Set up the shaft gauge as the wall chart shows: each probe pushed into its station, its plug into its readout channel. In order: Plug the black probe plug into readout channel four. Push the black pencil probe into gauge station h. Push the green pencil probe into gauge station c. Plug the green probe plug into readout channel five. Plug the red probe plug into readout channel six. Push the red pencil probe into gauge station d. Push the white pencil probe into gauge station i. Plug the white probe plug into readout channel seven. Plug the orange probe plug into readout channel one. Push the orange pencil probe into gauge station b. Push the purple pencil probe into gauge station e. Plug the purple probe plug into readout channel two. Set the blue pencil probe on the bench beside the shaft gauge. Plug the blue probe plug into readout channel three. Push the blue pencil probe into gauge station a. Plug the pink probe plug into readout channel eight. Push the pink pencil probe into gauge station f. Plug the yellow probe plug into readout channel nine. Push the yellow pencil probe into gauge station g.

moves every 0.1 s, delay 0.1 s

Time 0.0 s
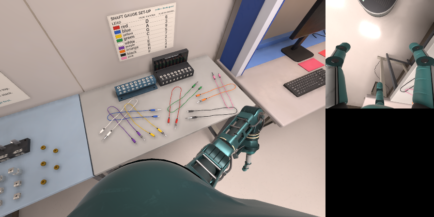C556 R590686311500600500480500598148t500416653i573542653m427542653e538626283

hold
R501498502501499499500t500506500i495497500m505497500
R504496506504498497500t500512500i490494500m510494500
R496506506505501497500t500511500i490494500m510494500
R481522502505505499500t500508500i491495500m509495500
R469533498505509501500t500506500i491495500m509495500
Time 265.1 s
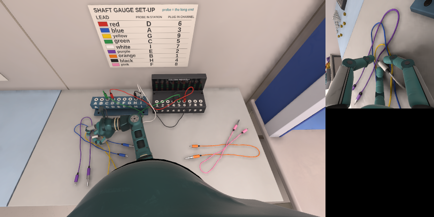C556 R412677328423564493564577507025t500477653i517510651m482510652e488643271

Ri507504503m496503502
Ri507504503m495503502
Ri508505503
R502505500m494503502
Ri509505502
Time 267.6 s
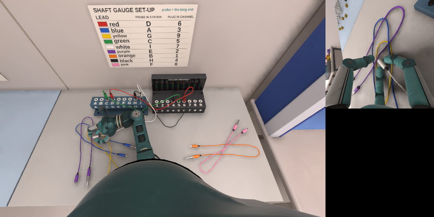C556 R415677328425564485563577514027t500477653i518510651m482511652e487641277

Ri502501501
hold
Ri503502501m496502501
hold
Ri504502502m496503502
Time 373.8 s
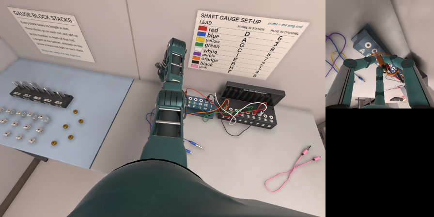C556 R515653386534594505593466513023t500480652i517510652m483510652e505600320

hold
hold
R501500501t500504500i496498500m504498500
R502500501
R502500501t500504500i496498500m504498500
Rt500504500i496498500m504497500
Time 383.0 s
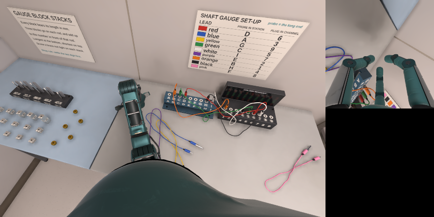C556 R466662374502563577500423563028t500477653i519511653m481511653e484638281

R482507469507469489500
R485507468506469489500
R487506467506468488500
R489505466506468488500
R489504467506469488500
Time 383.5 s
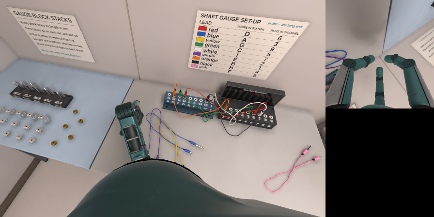C556 R456665357468557575451422538028t500477653i519511653m481511653e489646262

R488504467506469488500
R487503467506469488500
R487503467506469487500
R486502467506469487500
R485502467506468487500
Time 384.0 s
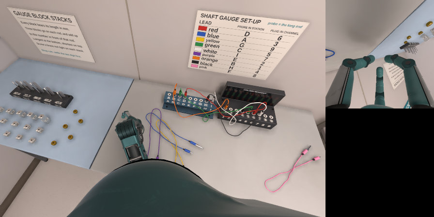C556 R449667338443561555424436492028t500477653i519511653m481511653e494648249

R484502468507469488500
R484502468507469488500
R485502468507469488500
R485503469507469488500
R486504468507469487500
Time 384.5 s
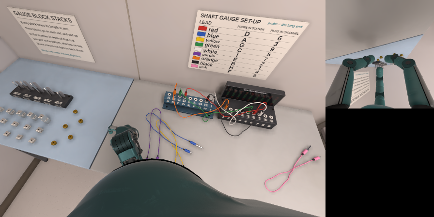C556 R440668319434571526432458440028t500477653i519511653m481511653e497648243

R487504469508469487500
R487504470508469488500
R488505470508469488500
R489505470508469488500
R490505470508469489500
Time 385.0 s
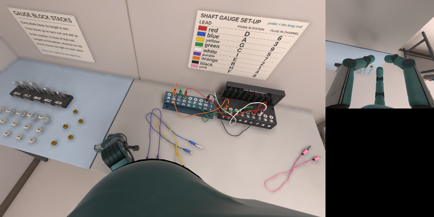C556 R433671302445584502471483406028t500477653i519511653m481511653e500648240

R491506471508469489500
R492507471508469488500
R493508471508469489500
R494509472508469489500
R495509472508469489500
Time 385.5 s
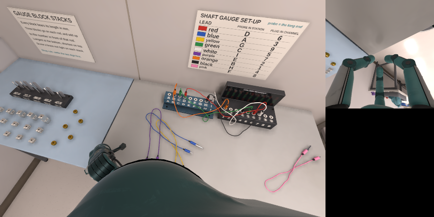C556 R430675285469594490527499404028t500477653i519511653m481511653e502648240

R495510473508469489500
R497511474508470490500
R498510477508472491500
R499509481507476492500
R500508485505481494500
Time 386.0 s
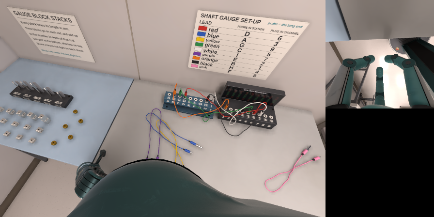C556 R429681272493600495574502433028t500477653i519511653m481511653e503648241

R500506489503486496500
R500504493502491497500
R500503496501494498500
R500501498
R500500499
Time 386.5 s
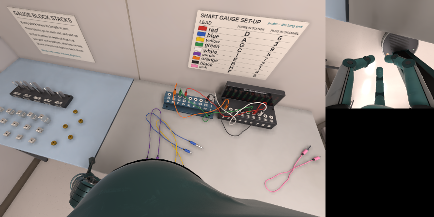C556 R429683268500600500586500449028t500477653i519511653m481511653e503648241

hold
hold
R500498500
R500492500e501492500
R500485500e501484500
R500484500e501482500
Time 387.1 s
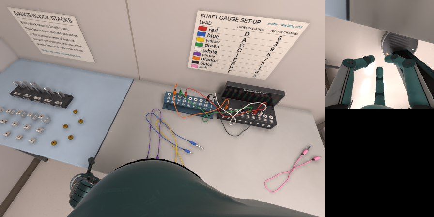C557 R429683267500600500586500449028t500477653i519511653m481511653e503647241

R501489500e501487500
hold
hold
hold
hold
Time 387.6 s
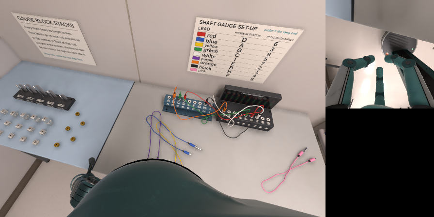C557 R429683267500600500586500449028t500477653i519511653m481511653e504648241

hold
B495500496
B483500489
B469501480
B457501471
B448502466
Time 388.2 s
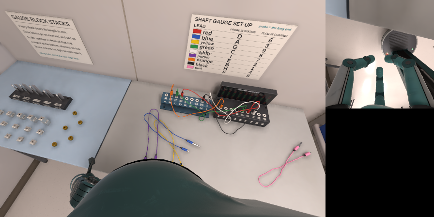C557 R429683266500600499586499449028t500477653i519511653m481511653e505648236

R501499497 B442502462
B439502460
B440502461
B445502463
B453502468
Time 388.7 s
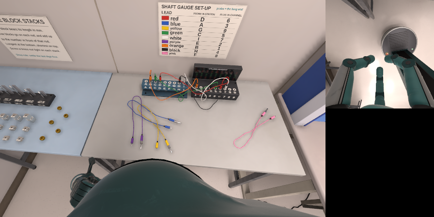C556 R429683268500600500586500449028t500477653i519511653m481511653e504648239

B463501476
B476501486
R498501503 B490500493
B504500492
B519500480
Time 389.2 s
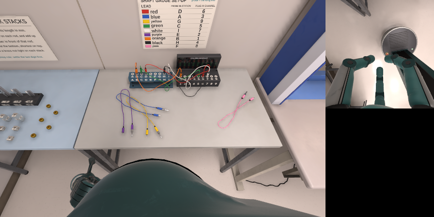C556 R429683268500600500586500449028t500477653i519511653m481511653e503648243

B533499463
B545498448
R501500504 B553497439
B559497433
B561496432
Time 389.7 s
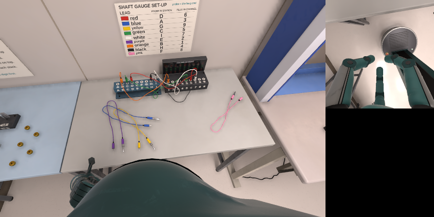C556 R429683268500600500586500449028t500477653i519511653m481511653e504648245

B559496433
R501500500 B554497440
B545498451
B534499463
B520499477
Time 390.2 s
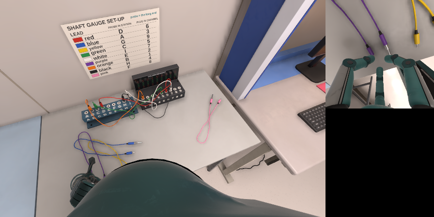C557 R429683267500600499586499449028t500477653i519511653m481511653e504648241

R500499496
R500499495
hold
hold
hold
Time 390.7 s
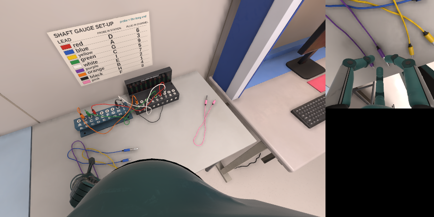C556 R429683268500600500586500449028t500477653i519511653m481511653e503648242

hold
R501500501
R501500500
R501500500
R501500501
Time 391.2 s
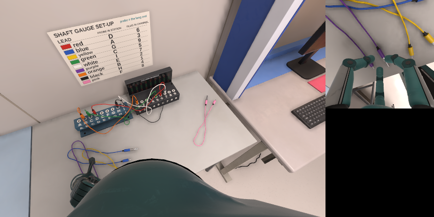C556 R429683268500600500586500449028t500477653i519511653m481511653e504648241

R501500502
hold
R501500501500501500500
R501500500
hold
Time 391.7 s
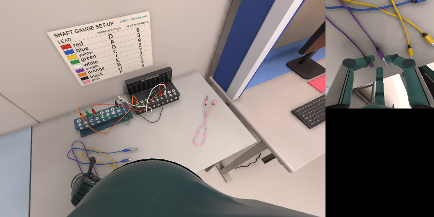C557 R430683268500600500586500449028t500477653i519511653m481511653e504648241

hold
hold
hold
hold
hold
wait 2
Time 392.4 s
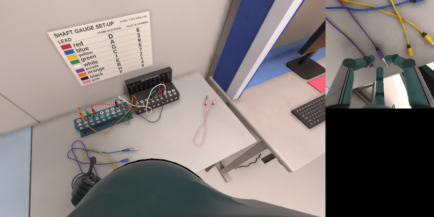C556 R430683268500600500586500449028t500477653i519511653m481511653e504648241

R500505499500499500500
R501510498
R501511498500499500500
R500511498500499500500
R500513499
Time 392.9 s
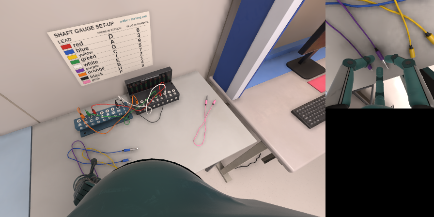C556 R430688267500600500587500450028t500477653i519511653m481511653e506648241

R500515500
R500513500
R500510500
R500506500
hold
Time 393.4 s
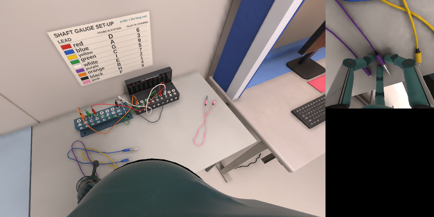C556 R429693267500600500587500450027t500478652i519511652m481511652e507648240

hold
Rt500505500i496498500m504498500
hold
Rt500505500i496498500m504498500
Rt500505500i496498500m504498500
Rt500505500i501500500m504498500
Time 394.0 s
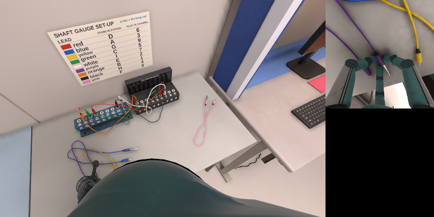C556 R429693267499600500587501450019t500482653i516509652m484509652e507648240

Rt500505500m504498500
Rt500506500m505497500
Rt500506500
Rt500506500m505497500
Rt500506500m505497500
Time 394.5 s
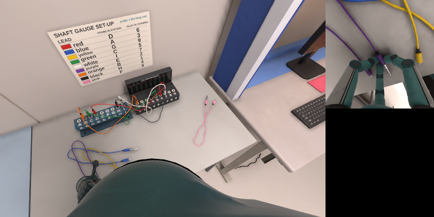C556 R429693267499600500587501450013t500489653i518510653m489506653e507648240

Rt500506499m505497500
Rt500503499i498499499m502499499
Rt500511493i486492493m512493491
Rt500519487i475486485m522487482
Rt500524484i469482479m528484476
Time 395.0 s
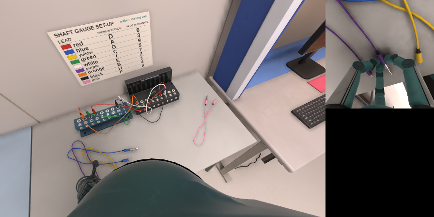C556 R429693267499600500587501450006t500493652i518510652m494504652e507648240

hold
hold
hold
R501494499
R500486499
R494483499500504500500
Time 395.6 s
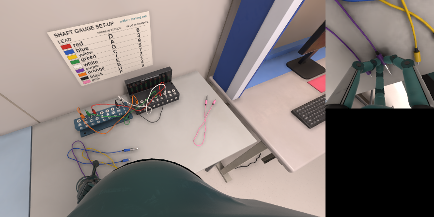C556 R430691267500600500587500450004t500494652i517510652m495503651e507648240

R487487498500510500500
R479493496500516500500
R473498495500520500500
R470500494500521500500
R469500494500521500500
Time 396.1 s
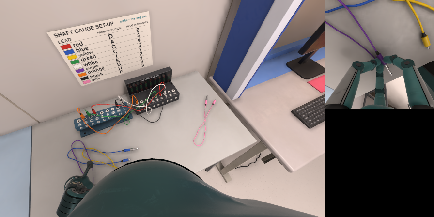C557 R418687265500600500568500427004t500494652i517510652m495503651e493648244

R470500494500522500500
R471500494500522500500
R471499494500522500500
R470499494500522500500
R470500495500522500500
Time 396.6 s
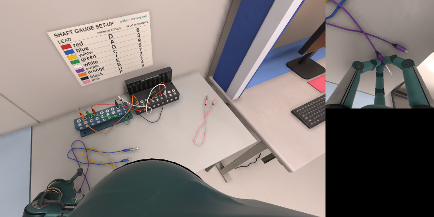C556 R402687262500600500532500405004t500494652i517510652m495503651e472645244

R470500494500522500500
R471499494500521500500
R471499494500521500500
R470500494500522500500
R470500494500522500500
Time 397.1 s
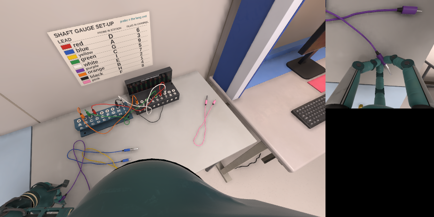C556 R386687258500600500492500400004t500494652i517510652m495503651e450634242

R470500495500522500500
R472500495500521500500
R477499496500517500500
R485500497500512500500
R498504502500507501500
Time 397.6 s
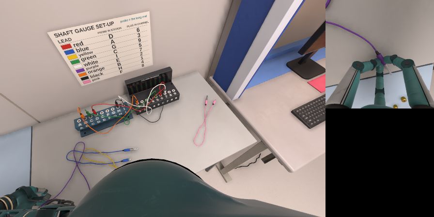C556 R372687256501600500459500409004t500494652i517510652m495503651e429616241

R508507506
R513510508
R512510508
R509509506
R506508504
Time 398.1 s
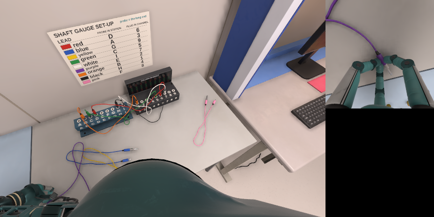C557 R377692259499600500457500410004t500494652i517510652m495503651e434622243

hold
hold
hold
Rt500522485i471483480m526485478
Rt500514490i478487486m518490485
Rt500497498i491495496m501500497
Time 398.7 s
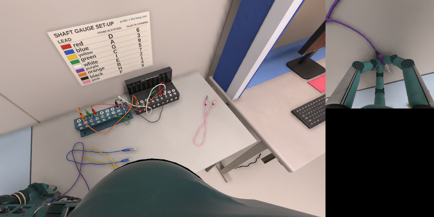C556 R378693260500600500457500410005t500494652i517510652m494503651e435622244

Rt500485500i501501500m488507501
Rt500484502i502501501m486508502
Rt500485502i503502501m485508503
Rt500494501m493504502
Rt500499500i501501500m498501500
